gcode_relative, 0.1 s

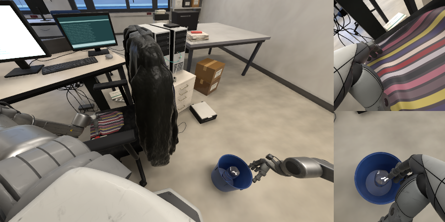R 540 -272 478, -44 27 -86, 88 -7 -47, 91, tips 10 -3 134, 25 105 136, 7 105 136, -11 105 132. L 285 776 462, 0 -1 -100, -55 -83 1, 104, tips 6 39 114, 25 -141 113, 6 -142 113, -12 -142 110. Camera 121 43 1179, 59 37 -72, 53 -85 0

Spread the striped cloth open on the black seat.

T1 G91 G1 X0.0 Y0.0 Z0.0 A0.0 B0.0 C0.0 S91.4
T2 G91 G1 X1.0 Y-3.3 Z0.0 A0.0 B0.6 C3.3 S103.7
